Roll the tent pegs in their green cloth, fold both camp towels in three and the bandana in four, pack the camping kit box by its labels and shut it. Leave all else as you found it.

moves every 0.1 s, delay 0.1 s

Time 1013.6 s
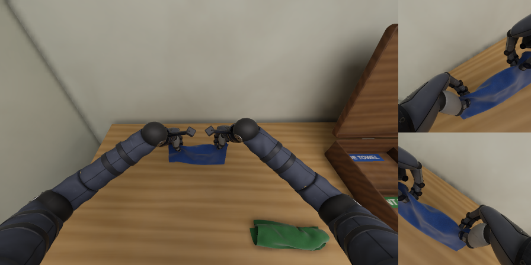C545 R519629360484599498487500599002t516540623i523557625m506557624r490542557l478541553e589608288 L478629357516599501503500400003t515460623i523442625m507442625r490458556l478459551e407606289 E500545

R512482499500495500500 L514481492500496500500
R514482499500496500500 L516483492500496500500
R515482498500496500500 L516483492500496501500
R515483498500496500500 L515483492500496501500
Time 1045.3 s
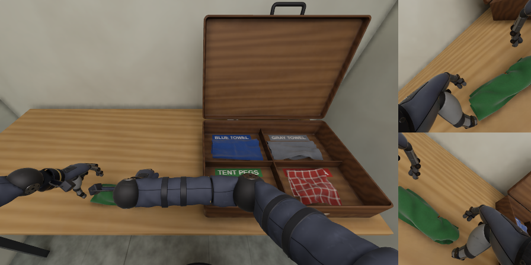C545 R447650321493600499500501600078t515500625i524593625m506593625r490540566l479539560e532603297 L393650326505600497482498402078t515500624i523407625m506407625r490460566l479461559e360562239 E500545

hold
hold
hold
R499508501 L500508499500498500500
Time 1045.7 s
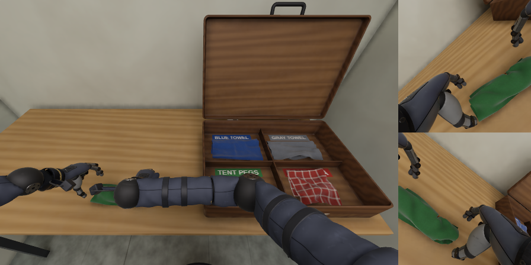C545 R447650321493600499500501600078t515500625i524593625m506593625r490540566l479539560e532603297 L393649327505600497482498402078t515500624i523407625m506407625r490460566l479461559e360562239 E500545

R497516503500499500500 L500517498500497500500
R496520505500498500500 L499520497500497500500
R497520504500498501500 L499520497500497500500
R499518502500498501500 L500518498
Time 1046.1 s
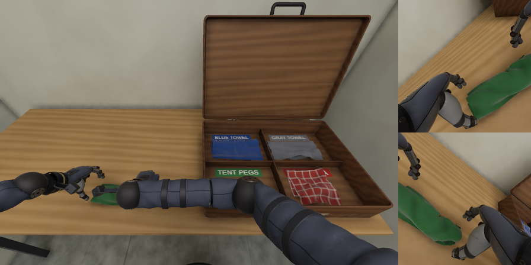C545 R446656322493600498498501600078t515500625i524593625m506593625r490540566l479539560e531605295 L393656326505600498486498401078t515500624i523407625m506407625r490460566l479461559e361567240 E500545

R500515501500499500500 L500515499
R500514500 L500513500
R500514499 L500514500
R501516500e499502498 L500516500
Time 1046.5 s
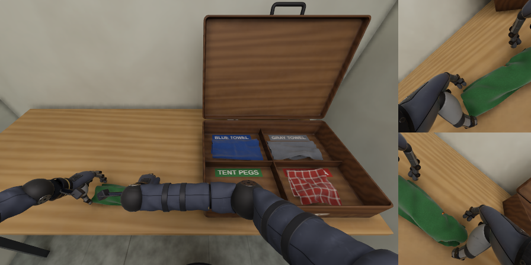C545 R445663322493600498497502600078t515500625i524593625m506593625r490540566l479539560e531608293 L393663326505600498487498401078t515500624i523407625m506407625r490460566l479461559e362572240 E500545

R500516500 L500516500
R500509500 L500510500
hold
hold
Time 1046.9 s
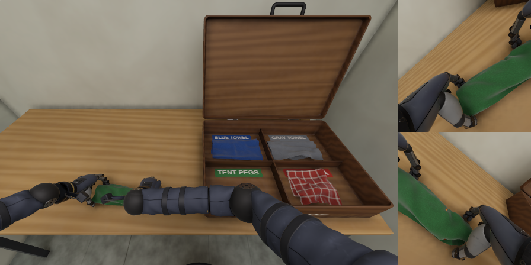C545 R445668322493600498497501600078t515500625i524593625m506593625r490540566l479539560e530608292 L393668326505600498487499401078t515500624i523407625m506407625r490460566l479461559e363575241 E500545

R501502500
Rt500502500i500496500m500496500 Lt500494500i500505500m500504500
R499502500t500510500i500489500m500489500 L501501500t500493500m500505500
R498502500t500510500e497504495 Lt500493500i500506500m500505500
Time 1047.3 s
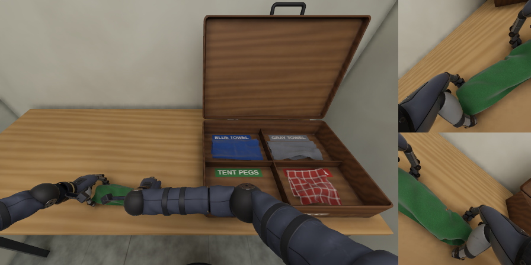C545 R445668323493600499497501600071t515503625i524588625m507591625r490540566l479539560e530608292 L393668326505600498487499401071t515495624i523410625m506409625r490460566l479461559e363576241 E500545

R498502499t500508499i500495500m500495500e498505495 L501501500t500495500i500506500m500505500
Rt500502500i500498500m500496501 Lm500505500
Rt500499500m500499501 Li500501500m500501500
Rt500504500i500496500m500496500r500500499l500500499 Lt500493500i500503500m500503500r500500499
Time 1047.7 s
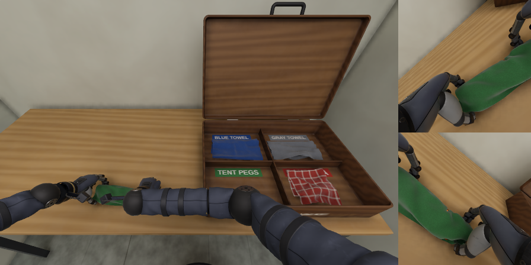C545 R445668323493600499497501600059t515510625i524582625m506586625r490540566l479539560e529609291 L393668326505600498487499401062t515491624i523415625m506413625r490460566l479461559e363576241 E500545

Rt500510499i500494499m500493499r500500497l500500497 Lt501488500i500506500m500505500r500500497l500500497
R498502499t501513499i499493499m500492499l501500497 L501501500t501486499i500508500m500507499l501500497
Rt501511499i499493500m500491500r500500497e498496502 Lt501488499i500508500m500508499r500500497
Rt500509499i500493500m500492500r500500497l501501497 Lt500491498i500508499m500508499r500500497l501499498
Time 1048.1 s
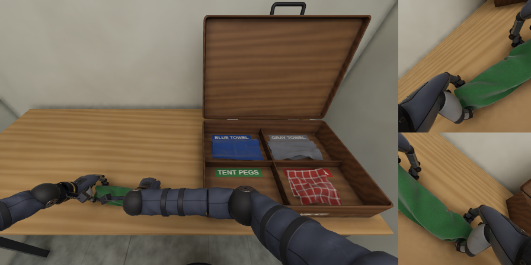C545 R444669323493600499497501600040t516522624i523575625m506579624r491540563l479539557e529608291 L393669326505600498487499401041t516477623i523422625m506420624r490460563l479461556e363576241 E500545

R499501500t500507499i500493500m500492500 L501500500t500493499i500507499m500507500r500500497l500500498
Rt500507499i500494499m500493500r500500497l500500498 L501500500t500494499i500507499m500506500r500500497l500500498
Rt500506499i500494499m500493500r500500497l500500498 Lt500494500i500506500m500505500r500500497l500500498
Rt500505499i500495500m500494500l500500498 Lt500494499i500506500m500504500l500499498
